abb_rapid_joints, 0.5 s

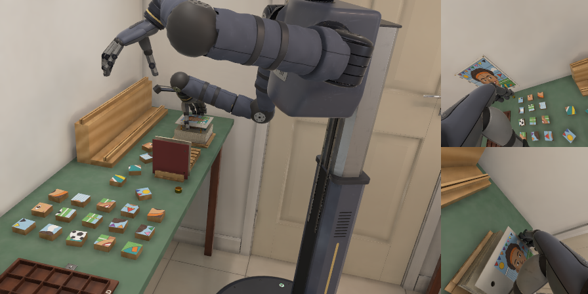R joints -4 15 23 105 -26 -113 74, 289 -509 852, -20 5 -98, -36 -93 3, 96, tips 15 -22 117, 21 113 120, 4 109 123, -12 111 120, -28 104 102. L joints 99 16 -85 106 64 -94 88, 508 -30 1182, 0 0 -100, -100 0 0, 96, tips 15 12 123, 21 -106 124, 4 -106 125, -13 -107 122, -28 -104 102. Torso joints 795. Base. Camera 466 1025 1470, -17 -89 -42, -98 15 8
T_ROB_R: MoveAbsJ [-4.3,14.9,22.6,104.6,-26.1,-113.4,74.5], vmax, fine, tool0;
T_ROB_R: g_MoveTo 96.0;
T_ROB_R: Set_thumb [15.3,-21.7,117.5];
T_ROB_R: Set_index [21.1,113.0,119.6];
T_ROB_R: Set_middle [4.2,109.4,123.4];
T_ROB_R: Set_ring [-12.4,110.8,119.9];
T_ROB_R: Set_little [-28.1,103.9,102.2];
T_ROB_L: MoveAbsJ [99.3,15.6,-85.2,105.7,63.6,-94.2,88.0], vmax, fine, tool0;
T_ROB_L: g_MoveTo 96.0;
T_ROB_L: Set_thumb [15.0,12.0,123.1];
T_ROB_L: Set_index [21.1,-105.6,124.2];
T_ROB_L: Set_middle [4.0,-106.2,125.3];
T_ROB_L: Set_ring [-12.6,-106.9,121.5];
T_ROB_L: Set_little [-28.2,-104.4,102.2];
Set_torso [794.9];
Set_base [0.0,0.0,0.0];

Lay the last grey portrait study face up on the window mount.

T_ROB_R: MoveAbsJ [-3.9,11.9,24.4,103.3,-28.7,-109.5,72.9], vmax, fine, tool0;
T_ROB_R: Set_thumb [12.7,-17.1,118.7];
T_ROB_R: Set_index [21.3,106.3,122.2];
T_ROB_R: Set_middle [4.3,104.9,123.9];
T_ROB_R: Set_ring [-12.0,104.8,121.8];
T_ROB_L: MoveAbsJ [99.4,15.6,-85.2,105.7,63.6,-94.2,88.0], vmax, fine, tool0;
Set_base [0.0,-0.1,0.0];
